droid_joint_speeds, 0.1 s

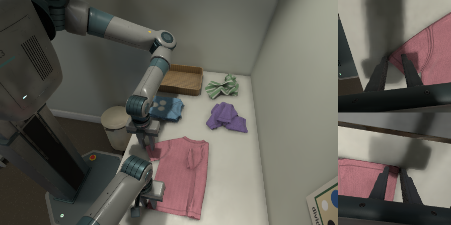R joints 62 39 -91 112 -121 81 -15, 510 -176 21, 5 0 -100, -100 -1 -5, 28. L joints 65 25 -101 118 57 -84 8, 437 60 21, 5 1 -100, 100 1 5, 34. Torso joints 778. Base. Camera 634 -385 772, -15 66 -74, 98 21 -1

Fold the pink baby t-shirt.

[-0.02, -0.01, -0.01, -0.02, -0.02, -0.01, 0.00, 0.78, -0.01, -0.01, -0.01, -0.01, -0.02, 0.01, 0.00, 0.74, 0.000, 0.000, 0.000, 0.00]
